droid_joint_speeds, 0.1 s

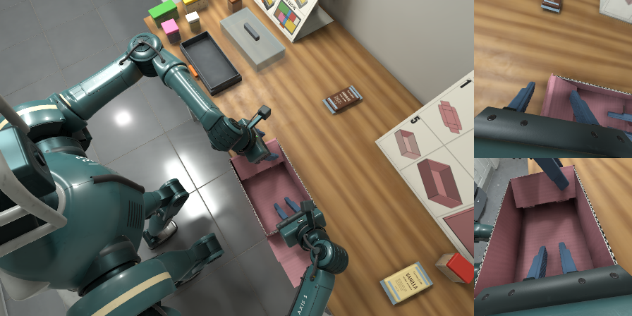R joints 40 64 -40 104 -68 69 -61, 442 -217 823, 9 74 -66, 100 -9 2, 24. L joints 93 9 -91 97 -120 82 82, 503 -60 865, 54 -10 -84, -15 -99 3, 69. Torso joints 255. Base. Camera 285 -287 1579, 17 32 -93, 82 -57 -5

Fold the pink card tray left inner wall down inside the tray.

[0.00, 0.00, 0.00, 0.00, 0.00, 0.00, 0.00, 0.78, -0.10, -0.01, -0.08, -0.02, -0.10, -0.07, 0.03, 0.44, 0.000, 0.000, 0.000, 0.00]
